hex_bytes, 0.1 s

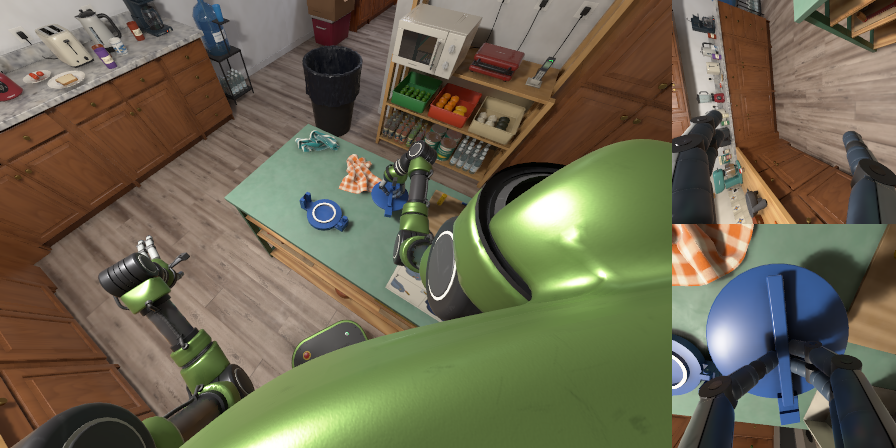R 238 773 591, 6 100 -2, 97 -7 -22, 8, tips 0 -13 144, 12 11 146, -12 11 146. L -545 669 254, -53 58 62, 37 82 -44, 126, tips 0 75 145, 12 -74 147, -12 -74 147. Base. Camera 944, 0 87 49, 100 0 0

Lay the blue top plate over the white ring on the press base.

7EA6D980E7F680B712FFF800800800800800800800800800800800800800800800000800800800800800800800800800800800800
